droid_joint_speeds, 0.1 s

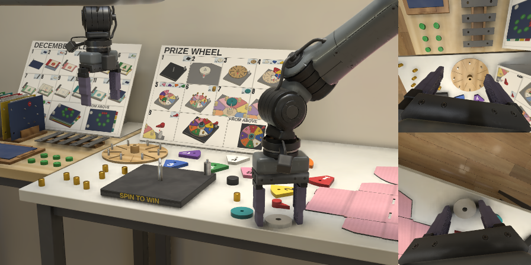R joints 55 67 -117 126 -41 -42 103, 183 -292 12, 0 0 -100, -50 87 0, 64. L joints 90 47 -112 102 -68 -5 41, 460 270 152, 0 0 -100, 97 -23 0, 94. Torso joints 597. Base. Camera -765 -542 421, 89 39 -24, 40 -92 -1

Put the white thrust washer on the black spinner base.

[0.00, 0.00, 0.00, 0.00, 0.00, -0.01, 0.00, 0.73, 0.00, 0.00, 0.00, 0.00, 0.00, 0.00, 0.00, 0.00, 0.000, 0.000, 0.000, 0.00]
